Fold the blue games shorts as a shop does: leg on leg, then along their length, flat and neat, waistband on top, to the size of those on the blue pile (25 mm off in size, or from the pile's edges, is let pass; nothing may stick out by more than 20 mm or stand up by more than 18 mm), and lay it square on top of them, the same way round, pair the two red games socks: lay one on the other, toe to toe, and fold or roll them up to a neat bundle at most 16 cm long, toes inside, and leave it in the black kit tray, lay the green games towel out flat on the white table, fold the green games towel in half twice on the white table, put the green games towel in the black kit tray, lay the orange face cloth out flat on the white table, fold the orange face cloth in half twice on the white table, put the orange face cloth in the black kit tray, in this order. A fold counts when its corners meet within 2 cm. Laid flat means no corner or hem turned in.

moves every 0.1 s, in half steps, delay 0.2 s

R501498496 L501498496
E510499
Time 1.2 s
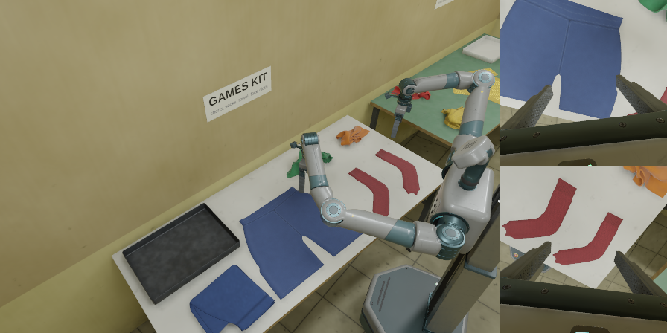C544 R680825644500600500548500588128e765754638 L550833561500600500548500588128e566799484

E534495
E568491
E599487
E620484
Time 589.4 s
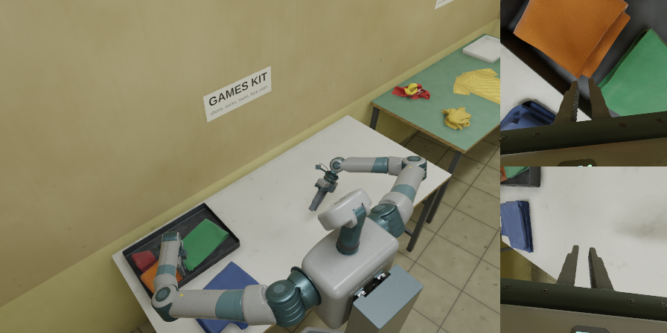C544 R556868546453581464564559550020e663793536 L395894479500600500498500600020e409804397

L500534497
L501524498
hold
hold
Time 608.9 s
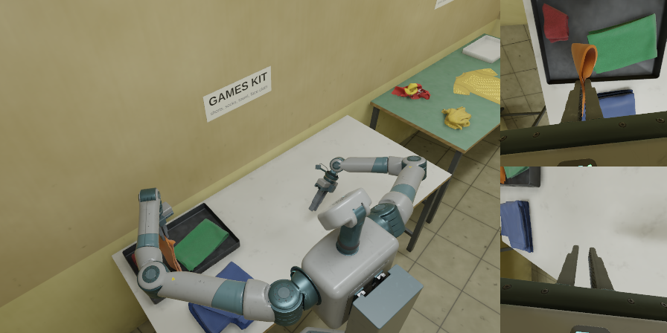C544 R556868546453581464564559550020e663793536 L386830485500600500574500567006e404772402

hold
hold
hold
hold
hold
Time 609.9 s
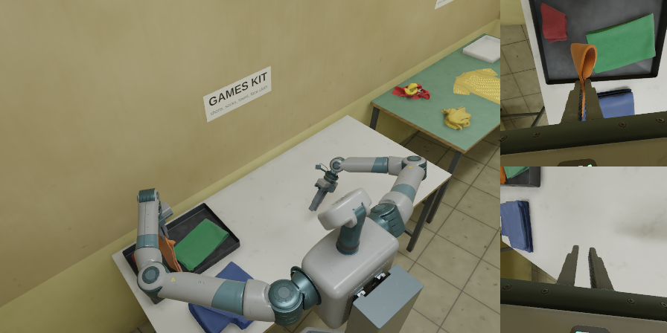C544 R556868546453581464564559550020e663793536 L386830485502600502574497567006e404773402

L495496496525500474500
L497496498527502471500
L497494498529502469500
L498496496529502469500
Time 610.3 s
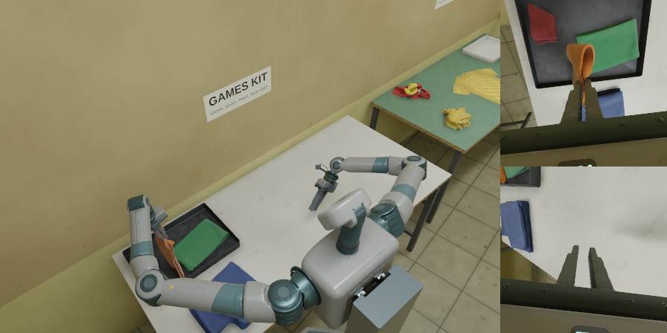C544 R556868546453581464564559550020e663793536 L385830485515598514573480565006e403775396

L496494495529500469500
L497494498527500471500
L497494498527500471500
L497494498529502469500
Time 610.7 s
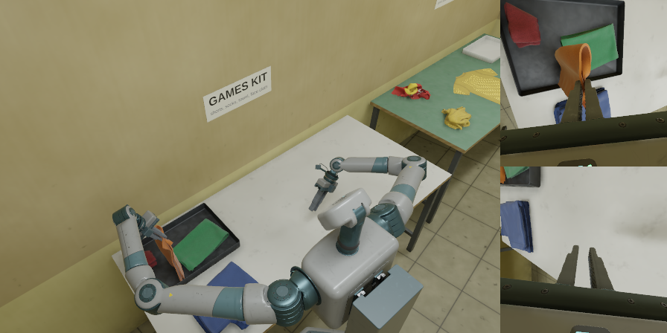C544 R556868546453581464564559550020e663793536 L384829485533590529568457560006e403780391

L496494495529502469500
L496492495526500472500
L496492495524500475500
L498494496517500480500
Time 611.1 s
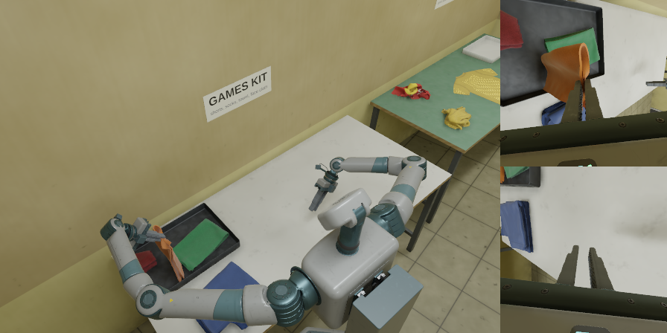C544 R556868546453581464564559550020e663793536 L383829485548577542558437551006e403785389

L500494497512500487500
hold
hold
hold
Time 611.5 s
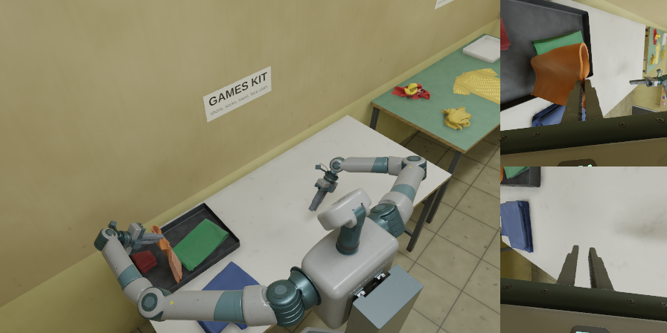C544 R556868546453581464564559550020e662793536 L383828484556567549551426544006e403788389

hold
hold
hold
hold
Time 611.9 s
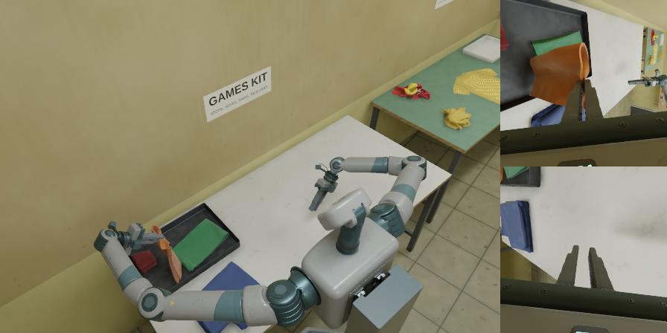C544 R556868546453581464564559550020e662793536 L383828484556567549551426544006e404789389

hold
L502496497501500498500
Le500494507
hold
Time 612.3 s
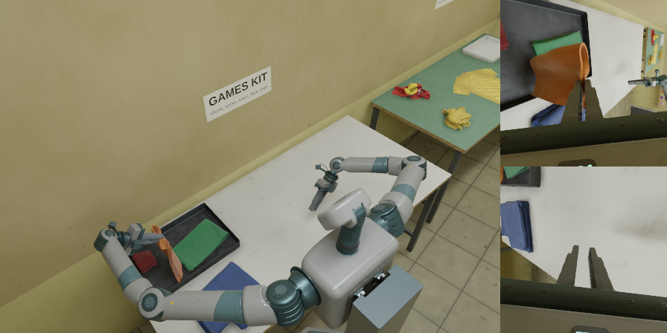C544 R556868546453581464564559550020e662793536 L383828484556567549551426544006e403789389

L501498498
hold
hold
hold
hold
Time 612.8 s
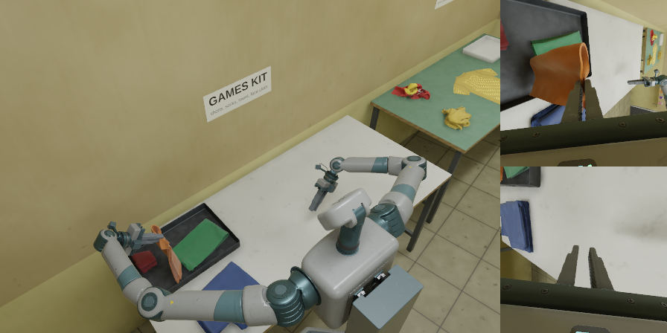C544 R556868546453581464564559550020e662793536 L383828484556567549550425544006e403788389

hold
hold
hold
hold
L504490505500486500500
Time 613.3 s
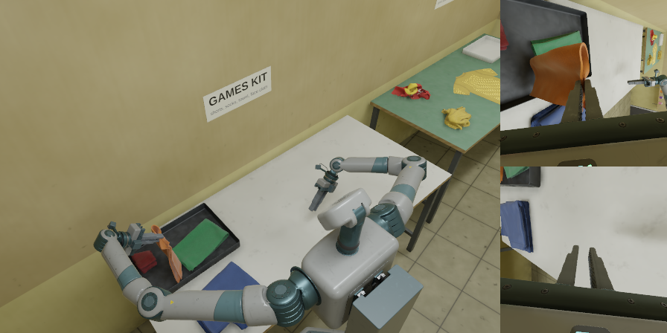C544 R556868546453581464564559550020e662793536 L383828484556567549550425544006e403788389

L505482514500472500500
L508482519500462500500
L511486521501458498500
L515500524501458498500
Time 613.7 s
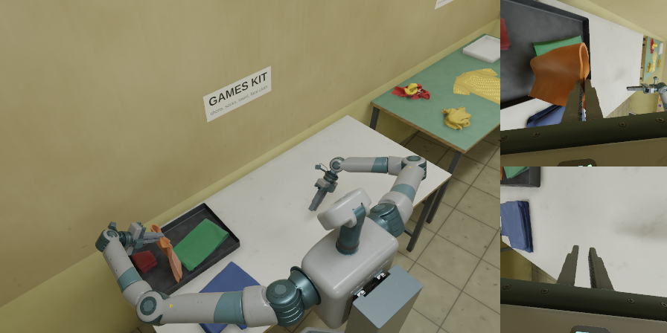C544 R556868546453581464564559550020e662793536 L383827486551567554546426549006e403788385

L513508525503462500500
L511508518503474500500
hold
L503504500
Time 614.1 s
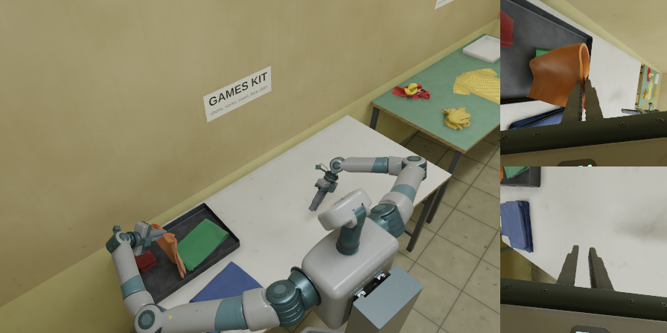C544 R556868546453581464564559550020e662793536 L385827490537567564534426558006e403790374

L501508498
L498510496
L498512496
L496512495500502500500
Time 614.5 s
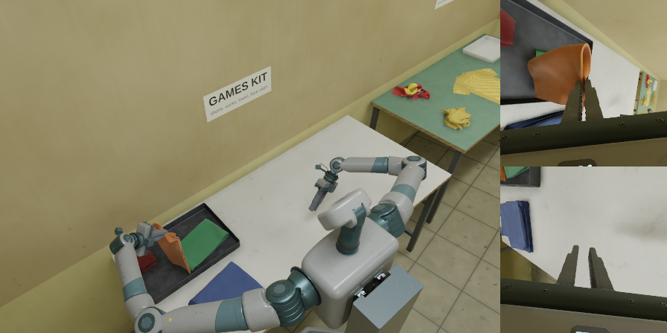C544 R556868546453581464564559550020e662793536 L385829491535567566532425559006e403791372

L496512492
L493512490500504500500
L490510487500506500500
L485510484500508500500
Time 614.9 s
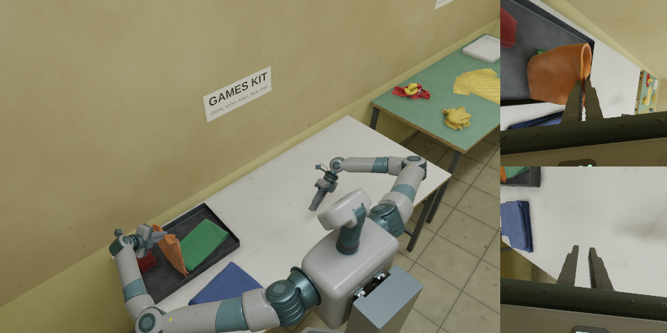C544 R556868546453581464564559550020e662793536 L384831490536567565532425558006e403791372

L482510481498510499500
L480510477498510499500
L478510476500510500500
L479512474500510500500e497496523
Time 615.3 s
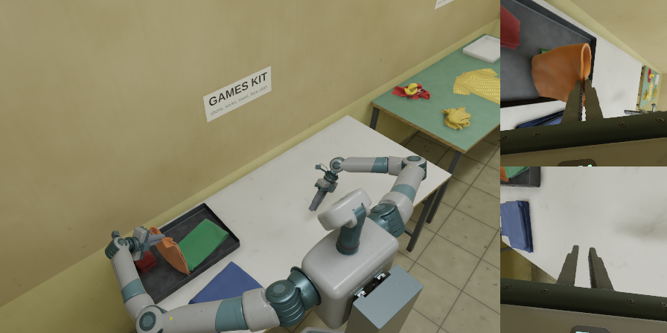C544 R556868546453581464564559550020e662793536 L381833487540567563535426557006e404792375

L478512473500512500500
L475514473500512500500
L473514472500512500500
L476516472499512502500
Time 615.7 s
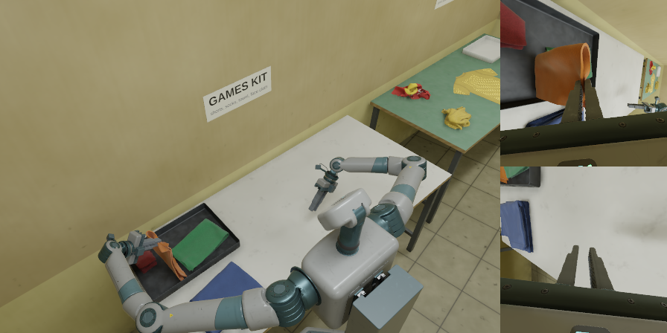C544 R556868546453581464564559550020e662793536 L377835483544567560539425554006e403792378

L478516473499512502500
L478516473498512503500
L478518473498510503500
L477518475498510503500
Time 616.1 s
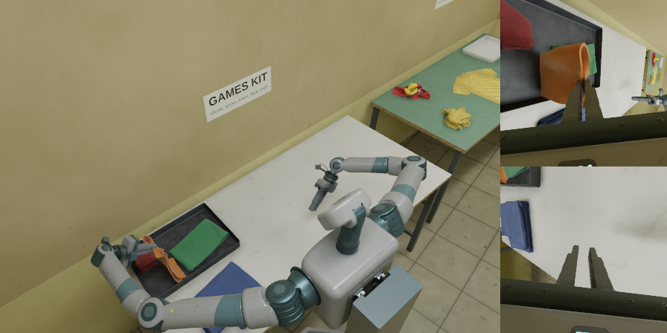C544 R556868546453581464564559550020e662793536 L372839479548567557543426552006e404792383

L477520475496510505500
L480522477494510505500
L480524477492508507500
L483524477491506508500
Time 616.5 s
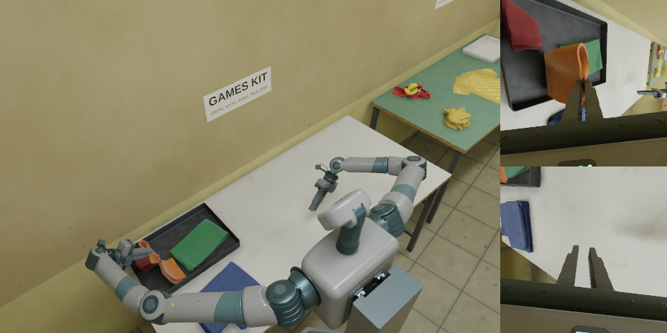C544 R556868546453581464564559550020e662793536 L368842475549569553547428550006e404791390

L483524477490506510500
L484522478490506510500
L486522482490506510500
L488522483492504511500
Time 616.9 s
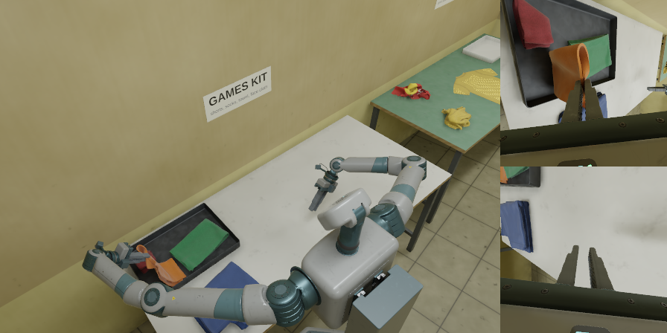C544 R556868546453581464564559550020e663793536 L365846472548573548552432552006e404790393

L489520484493504510500
L494514485
L499506492
hold
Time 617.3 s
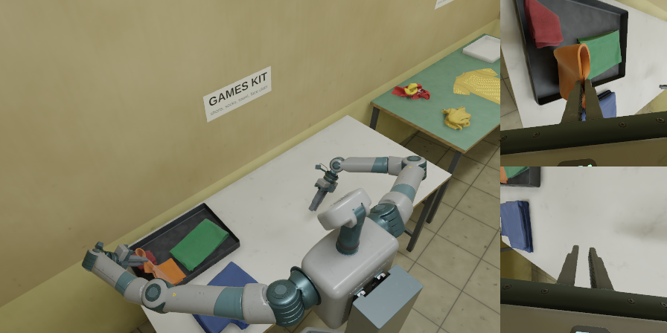C544 R556868546453581464564559550020e663793536 L362850469545578543557438554006e405789397

L504498498499500502500
hold
hold
hold
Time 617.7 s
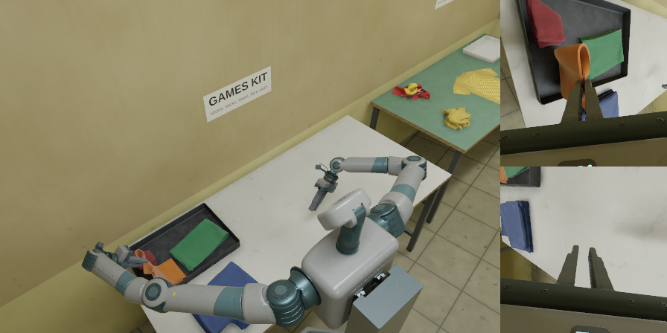C544 R556868546453581464564559550020e663793536 L362851469545579542557438554006e405789397

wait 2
L501494498
L501488498
L503484500
L504478498
L504476498
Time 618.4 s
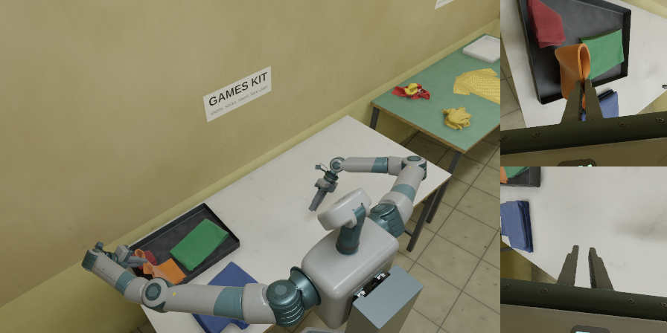C544 R556868546453581464564559550020e663793536 L362850469545579542557438554006e405789397

L504474498
L504474498
L506472499501500498500
L507472500
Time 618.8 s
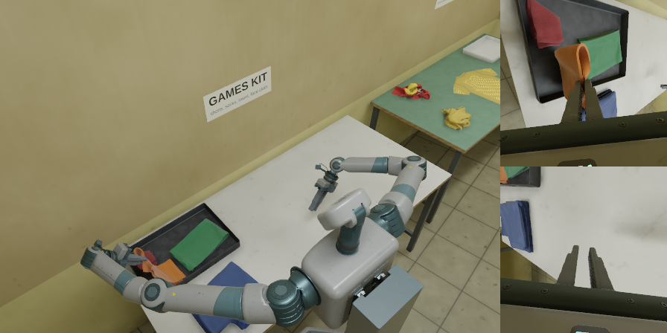C544 R556868546453581464564559550020e663793536 L362846469545579542557438554006e404787396

L507474500
L509476502
L507480500501502498500
L507486500
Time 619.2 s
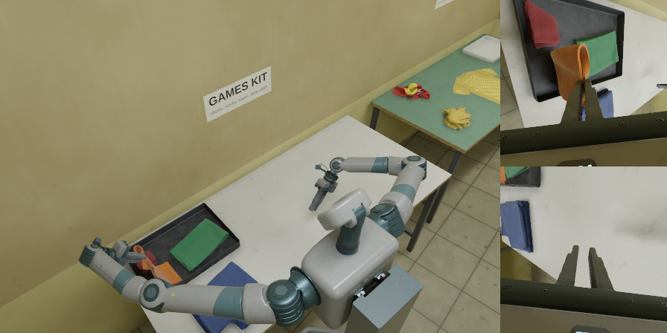C544 R556868546453581464564559550020e663793536 L362843470545578543557438554006e404786395

hold
hold
hold
hold
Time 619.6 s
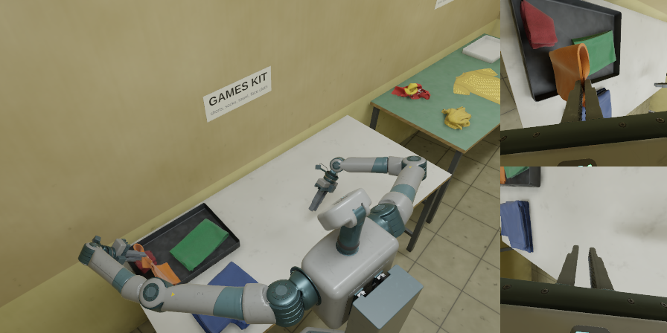C544 R556868546453581464564559550020e663793536 L363841470546578543557437553006e404785396

hold
hold
L505496496
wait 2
L504498498502500501500
L504498498
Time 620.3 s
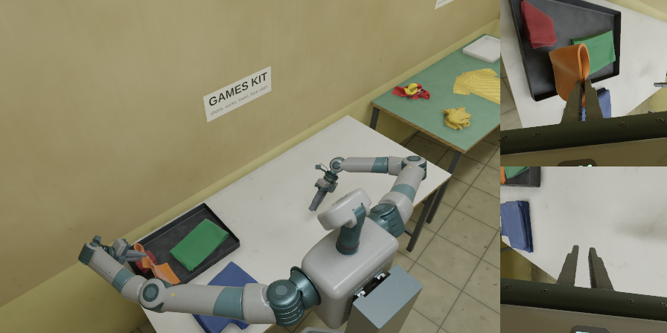C544 R556868546453581464564559550020e663793536 L363840470546578543557437553006e404785395

hold
hold
hold
hold
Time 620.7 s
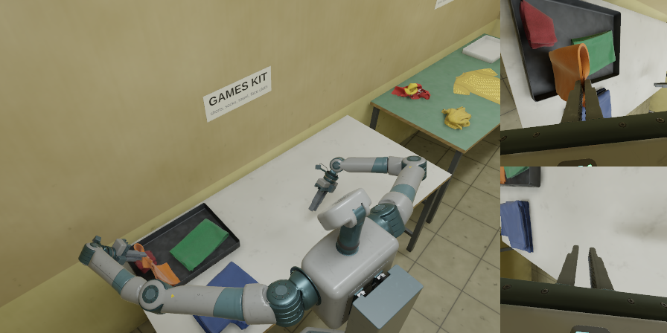C544 R556868546453581464564559550020e663793536 L363840470546577543557437553006e404786394

L506498499 B500501500
L507498500 B500502500
L509498502 B500503500
L510498503 B500505500
L514498505 B500506500
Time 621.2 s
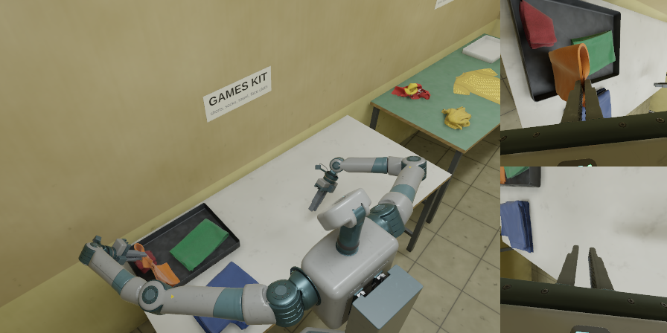C544 R556868546453581464564559550020e662793535 L363840470546578543557437553006e403786393

L515498506 B500506500
L517498508e500498497 B500507500
L520496510 B500509500
L522496511 B500510500
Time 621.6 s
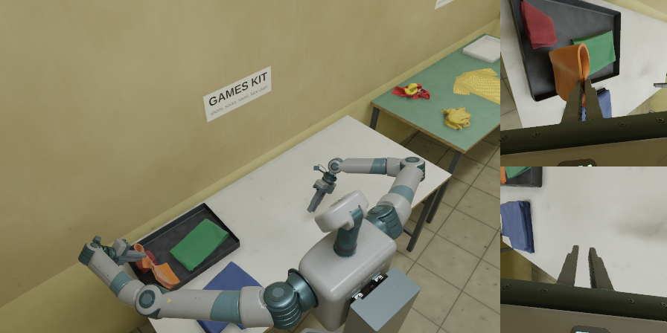C544 R553868544453581464564559550020e660793534 L363840470546578543557437553006e401787390

L523498513 B500510500
L525498514 B500511500
L527498518 B501512500
L527496518 B501513500
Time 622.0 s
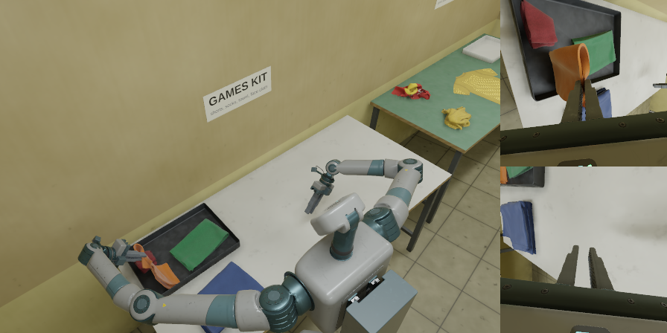C544 R549868541453581464564559550020e656793531 L363840469546578543557437553006e397787384

L530498517 B500513500
L531498519 B500514500
L534498518 B500515500
L534498521 B500515500
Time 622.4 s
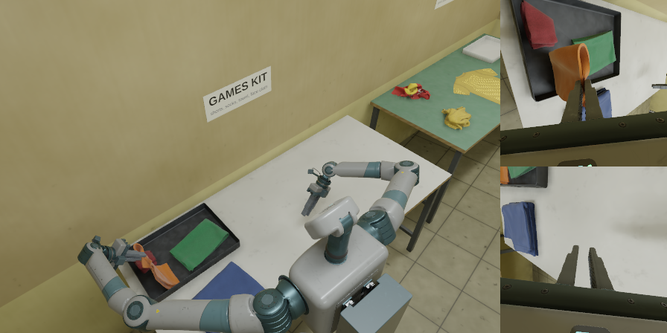C544 R545868538453581464564559550020e652793528 L363840470546578543557437553006e393788381

L534498521 B500515500
L535496524 B500516500
L536496525 B500517500
L537498523 B501517500
